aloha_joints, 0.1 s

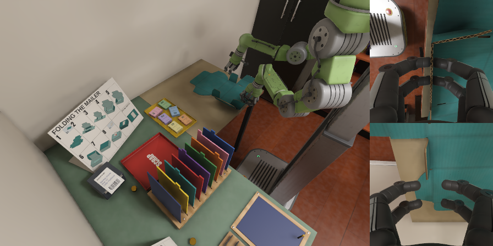R joints 1 0 42 50 29 -92 -64, 589 -196 862, 25 2 -97, -1 100 2, 32, tips 18 -24 130, 18 24 131, -18 24 131, -18 -24 131. L joints -45 -28 49 68 22 -97 -105, 353 -28 821, 19 0 -98, 98 0 19, 0, tips 18 7 130, 18 -6 131, -18 -6 131, -18 8 131. Torso joints 818. Base. Camera 61 930 1680, 42 -50 -76, -76 -64 0
[-0.788, -0.493, 0.851, 1.191, 0.380, -1.698, -1.826, 0.00, 0.018, 0.007, 0.130, 0.018, -0.006, 0.131, -0.018, -0.006, 0.131, -0.018, 0.008, 0.131, 0.009, -0.004, 0.732, 0.869, 0.503, -1.603, -1.117, 0.25, 0.018, -0.024, 0.130, 0.018, 0.024, 0.131, -0.018, 0.024, 0.131, -0.018, -0.024, 0.131, 0.818, 0.000, 0.000, 0.000]

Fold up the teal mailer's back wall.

[-0.790, -0.493, 0.852, 1.190, 0.380, -1.701, -1.824, 0.00, 0.018, -0.006, 0.121, 0.018, 0.017, 0.111, -0.018, 0.018, 0.112, -0.018, -0.019, 0.108, 0.012, 0.038, 0.654, 0.831, 0.443, -1.495, -1.163, 0.18, 0.018, -0.020, 0.128, 0.018, 0.014, 0.127, -0.018, 0.014, 0.127, -0.018, -0.014, 0.127, 0.818, 0.000, 0.000, 0.000]
